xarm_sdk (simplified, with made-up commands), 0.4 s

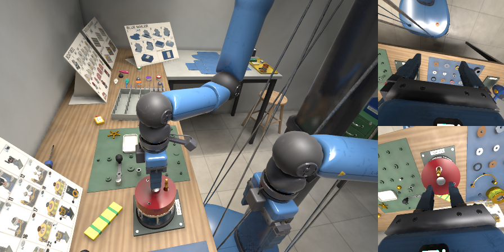R 382 32 177, 0 0 -100, -1 100 0, 38. L 159 202 192, 0 0 -100, 0 100 0, 94. Base. Camera 407 399 645, -22 -76 -61, -97 21 9
right.set_servo_cartesian([382.4, 32.3, 176.8, 179.8, 0.2, -179.7])
right.set_gripper_position(344)
left.set_servo_cartesian([159.1, 201.9, 192.2, 180.0, 0.0, 180.0])
left.set_gripper_position(850)
base.move(0.0, 0.0, 0.0)

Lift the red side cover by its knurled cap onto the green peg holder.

right.set_servo_cartesian([381.2, 32.6, 142.2, 179.8, 0.1, -179.6])
